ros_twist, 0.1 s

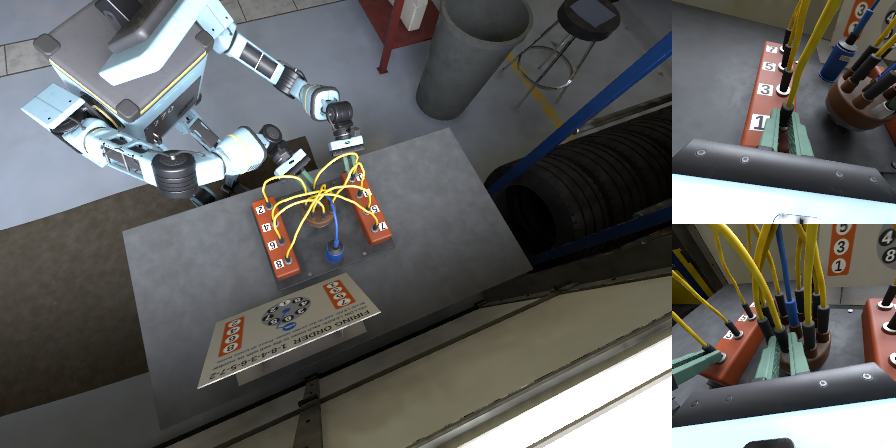R 646 20 139, 92 -18 -36, -19 -98 0, 14. L 717 162 98, 65 -57 -50, -66 -75 0, 13. Base. Camera 907 -348 1071, -13 31 -94, 84 53 6

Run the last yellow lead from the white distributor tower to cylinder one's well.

right_twist: {linear: {x: 0.000, y: 0.000, z: 0.000}, angular: {x: 0.01, y: 0.03, z: 0.01}}
right_gripper: {position: 0.000}
left_twist: {linear: {x: 0.000, y: 0.000, z: 0.000}, angular: {x: 0.00, y: 0.00, z: 0.00}}
left_gripper: {position: 0.000}
cmd_vel: {linear: {x: 0.000, y: 0.000}, angular: {z: 0.00}}
